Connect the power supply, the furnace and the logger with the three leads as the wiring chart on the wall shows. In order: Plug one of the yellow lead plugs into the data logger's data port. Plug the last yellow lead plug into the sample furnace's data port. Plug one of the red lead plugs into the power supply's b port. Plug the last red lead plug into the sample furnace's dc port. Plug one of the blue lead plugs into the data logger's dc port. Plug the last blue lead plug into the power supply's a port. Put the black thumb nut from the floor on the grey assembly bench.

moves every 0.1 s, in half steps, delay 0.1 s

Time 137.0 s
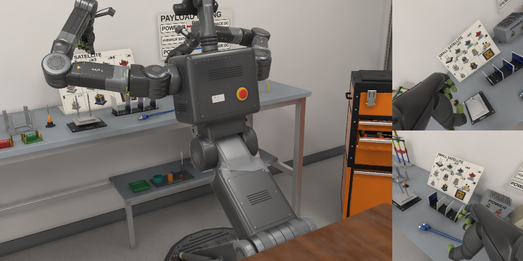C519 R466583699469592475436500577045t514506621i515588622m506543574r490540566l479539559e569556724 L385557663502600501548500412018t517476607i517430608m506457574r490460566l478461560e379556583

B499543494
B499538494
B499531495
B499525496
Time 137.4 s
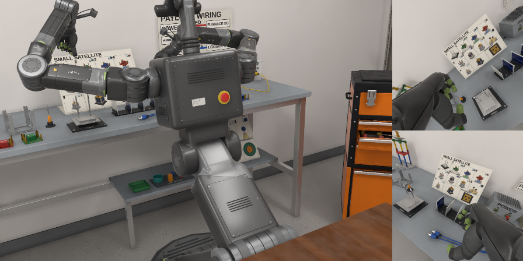C519 R452584691469592476438500578045t514506621i515588622m506543574r490540566l479539559e555556714 L370558656502600501546500411018t517476607i517430608m506457574r490460566l478461560e362556576

B500519497
B500513498
B500507499
hold
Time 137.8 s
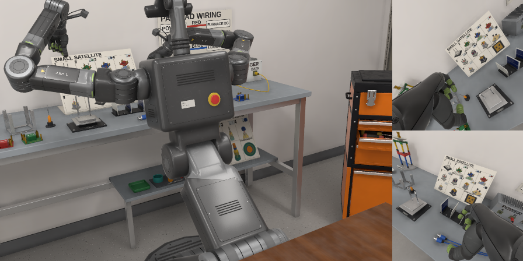C519 R445583687468592476438500579045t514506621i515588622m506543574r490540566l479539559e549556709 L364557653502600501546500411018t517476607i517430608m506457574r490460566l478461560e355556573

hold
hold
hold
hold
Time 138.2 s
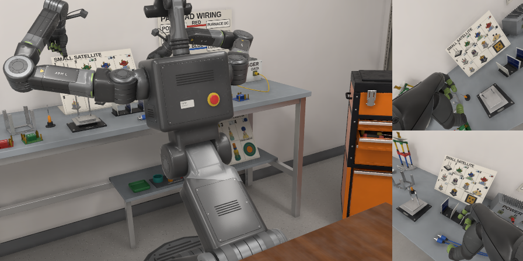C519 R445584687468592476438500579045t514506621i515588622m506543574r490540566l479539559e548556709 L363557653501600501545500411018t517476607i517430608m506457574r490460566l478461560e354556573

hold
hold
hold
R508520494
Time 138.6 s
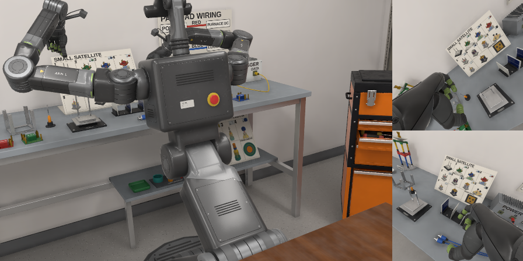C519 R445584687468592476438500579045t514506621i515588622m506543574r490540566l479539559e548556709 L363557653502600501546500411018t517476607i517430608m506457574r490460566l478461560e354557573

R510548487
R513582478
R512600474500498500500
R506614476
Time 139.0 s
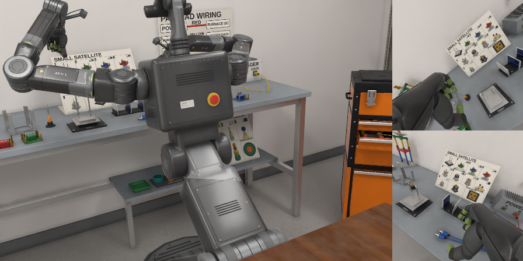C519 R446595684469592476438500579045t514506621i515588622m506543574r490540566l479539559e549560709 L363557653502600501546500411018t517476607i517430608m506457574r490460566l478461560e354556573

R499614483
R497600487500498500500
R500580487e494546500
R502558487
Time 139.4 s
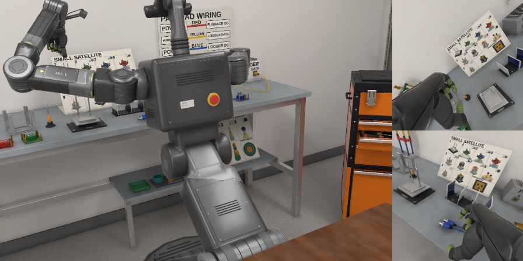C519 R446616681469592475437500578045t514506621i515588622m506543574r490540566l479539559e547574710 L363557653502600501546500411018t517476607i517430608m506457574r490460566l478461560e354557573

R507542489
R505524493
hold
hold
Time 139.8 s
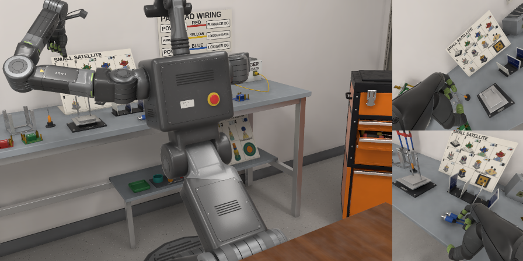C519 R446624679469592475437500578045t514506621i515588622m506543574r490540566l479539559e547579710 L363557653502600501546500411018t517476607i517430608m506457574r490460566l478461560e354556573

hold
R501512502
R500526503
R501530502
R500522500
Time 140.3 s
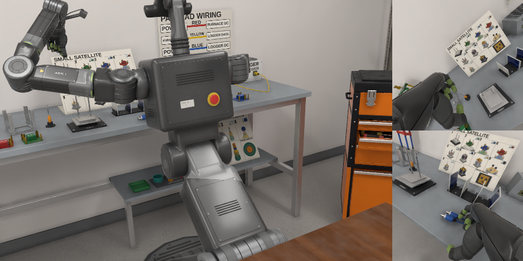C519 R446628679469592475437500578045t514506621i515588622m506543574r490540566l479539559e547581710 L363557653502600501546500411018t517476607i517430608m506457574r490460566l478461560e354556573

R497514503
R494512508
R492506512
R489502512
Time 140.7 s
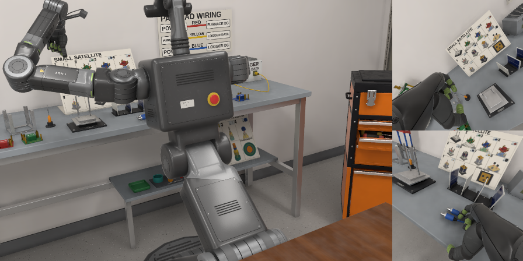C519 R445631681469592475437500578045t514506621i515588622m506543574r490540566l479539559e546583709 L363557653502600501545500411018t517476607i517430608m506457574r490460566l478461560e354556573

R489498512
R489498512
R490496513
R489496512t499501500
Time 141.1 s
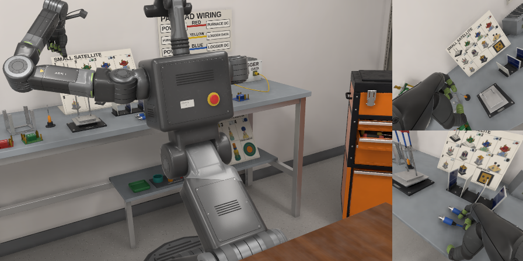C519 R442631683469592475437500578046t514505621i515588622m506543574r490540566l479539559e545583710 L363557653502600501546500411018t517476607i517430608m506457574r490460566l478461560e354556573

R489496515
R489498515
R489498515t501500500
R488498510
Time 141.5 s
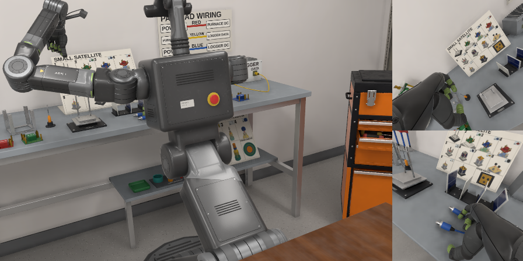C519 R439631686469592475437500578045t513506621i515588622m506543574r490540566l479539559e544583710 L363557653502600501546500411018t517476607i517430608m506457574r490460566l478461560e354556573

R492496499
R494496487
R491494477
R487496472
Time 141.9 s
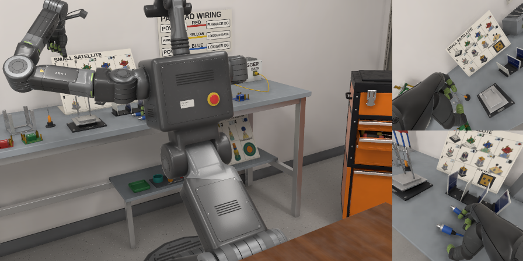C519 R437631685469592475437500578045t514506621i515588622m506543574r490540566l479539559e542583710 L363557653502600501546500411018t517476607i517430608m506457574r490460566l478461560e354556573

R484498475
R483498477
R491498487
hold
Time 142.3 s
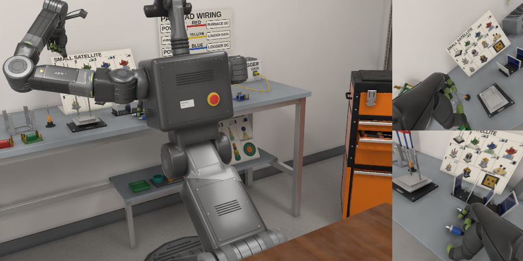C519 R434630681469592475437500578045t514506621i515588622m506543574r490540566l479539559e536584710 L363557653502600501546500411018t517476607i517430608m506457574r490460566l478461560e354556573

hold
hold
hold
R502504499t501503495i500496494
R500512497t501505498i500496500
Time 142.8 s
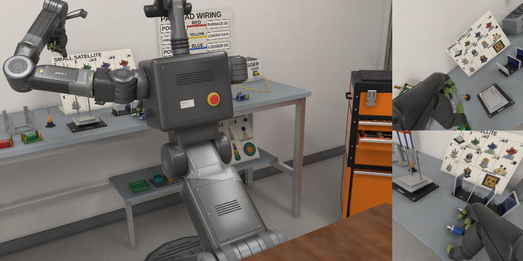C519 R434630680469592475437500578045t514506621i515588622m506543574r490540566l479539559e535584710 L363557653502600501545500411018t517476607i517430608m506457574r490460566l478461560e354556573

R497516497t501513498i501488499m500500498r500500498l500500499
R497516497t500503494i500497493m500500501r500500501l500500501
R500520497t500501492i500499492m500500501l500500501
R502518499t499499493i500502492e498504501
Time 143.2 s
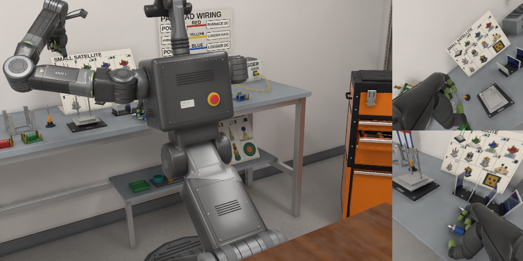C519 R433633680469592475437500578033t517514614i515579615m506543574r490540566l479539559e534586710 L363557653502600501545500411018t517476607i517430608m506457574r490460566l478461560e354556573

R503510500t499503494i501498494
R506506500500500500500t499505496i500496496
R504504499t500505497i501495498
Rt500504499i500496500
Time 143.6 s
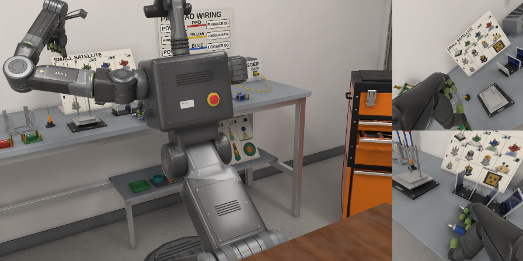C519 R433634681469592475437500578029t516517607i516577608m506543573r490540566l479539560e534586710 L363558653502600501546500411018t517476607i517430608m506457574r490460566l478461560e354556573

Rt501505500i501495500
Ri501495500
Ri501495500
Rt500502500i500495500
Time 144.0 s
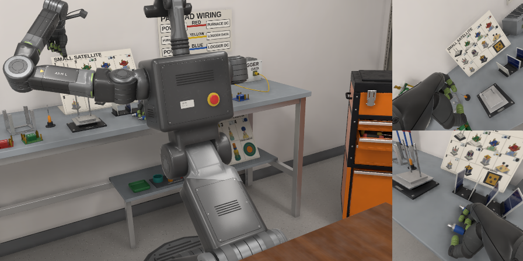C519 R433634681469592475437500578020t517522607i517571608m506543573r490540566l479539560e534586710 L363557653502600501545500411018t517476607i517430608m506457574r490460566l478461560e354556573

Ri500495500
Rt500503500i500495500
Rt501504500i501495500
Rt501504500i501495500
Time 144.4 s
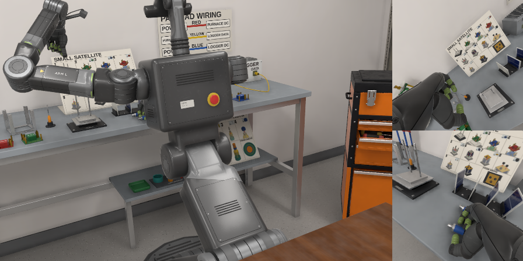C519 R433634681469592475437500578014t517525607i518564608m506543573r490540566l479539560e534586710 L363557653502600501546500411018t517476607i517430608m506457574r490460566l478461560e354556573

Rt501504500i501495500
Rt500504500i500495500
Rt500504499i500495500
Rt500502499i500499499
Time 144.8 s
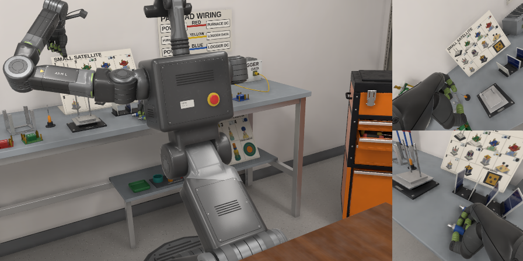C519 R433634681469592475437500578007t518529607i518559608m506543573r490540566l479539560e534586710 L363557653502600501546500411018t517476607i517430608m506457574r490460566l478461560e354556573

Rt500506497i501493496m500500499r500500498l500500498
Rt501513494i503488492m500500497r500500497l501500497
Rt501516491i503484490m500500497r500500497
Rm500500497r500500497l501501497
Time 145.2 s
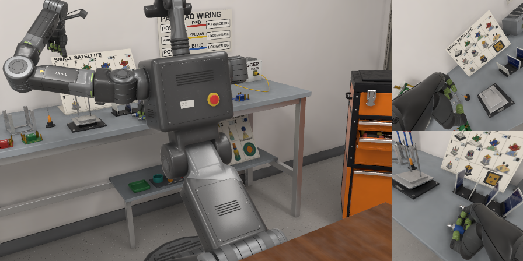C519 R433635680469592475437500578004t518532606i522558608m507544571r490540564l479539558e534586710 L363557653502600501546500411018t517476607i517430608m506457574r490460566l478461560e354556573

Rt502515492i499484491m500500497r500500497
Rt503516491i502482489m500500497r500500497l500500498
Rm500500497r500500497l500500498
Rm500500497l500500498
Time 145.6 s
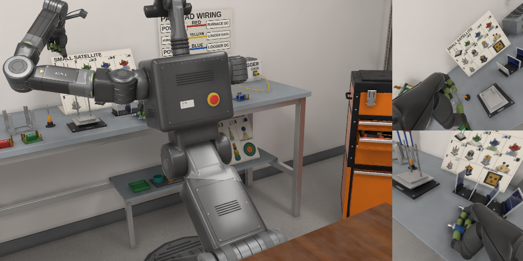C519 R433635680469592475437500578003t518533606i519558608m507544567r491540561l479540555e534586710 L363557653502600501546500411018t517476607i517430608m506457574r490460566l478461560e354556573

Rm500500497r500501497l500501498
hold
Ri504482489m500501498l500501498
Rr499501499
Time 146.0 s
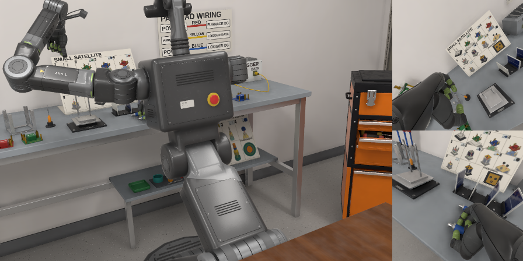C519 R433635680469592475437500578003t518533606i518558608m507544564r491541557l479541552e534586710 L363557653502600501546500411018t517476607i517430608m506457574r490460566l478461560e354556573

hold
hold
Rr500501499l500501499
hold
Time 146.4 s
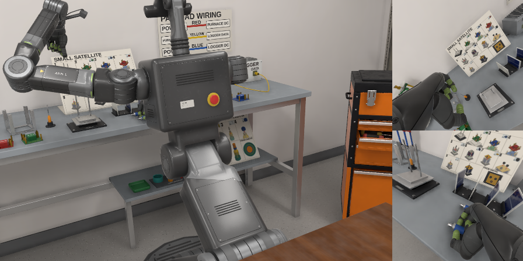C519 R433635680469592475437500578003t518533606i518558608m507545563r490542557l478541551e534586710 L363557653502600501546500411018t517476607i517430608m506457574r490460566l478461560e354556573

hold
hold
hold
hold
